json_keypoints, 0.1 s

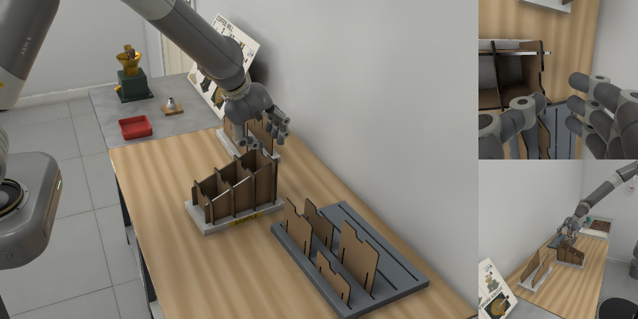R 649 248 213, 44 22 -87, 85 21 48, 24, tips 0 -27 176, 30 21 178, 0 21 178, -30 21 178. Camera 415 -767 825, 13 83 -55, 99 -16 -1
{"arm": {"points": [597.0, 221.4, 317.7, 630.6, 243.7, 202.5, 668.2, 252.8, 223.7], "thumb": [0.0, -26.8, 175.6], "index": [30.3, 20.7, 178.2], "middle": [0.0, 20.6, 178.1], "ring": [-30.3, 20.8, 178.0]}}

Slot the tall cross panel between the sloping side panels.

{"arm": {"points": [600.2, 177.8, 321.5, 636.5, 193.2, 206.0, 673.7, 203.4, 227.5], "thumb": [0.0, -27.1, 175.6], "index": [30.3, 20.6, 178.2], "middle": [0.0, 20.5, 178.1], "ring": [-30.3, 20.7, 178.1]}}
